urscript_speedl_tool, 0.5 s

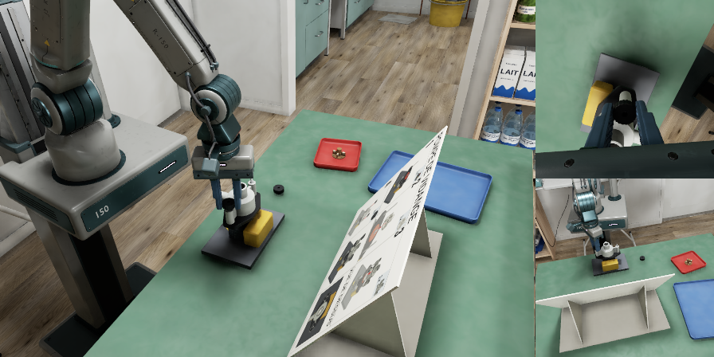R -101 538 668, 0 100 0, -100 0 3, 26. Camera 674, -3 59 81, 100 4 0

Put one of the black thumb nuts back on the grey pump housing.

speedl(in_tool([0.000, 0.001, 0.001, 0.00, -0.01, 1.94]), a=5)
rq_move(254)
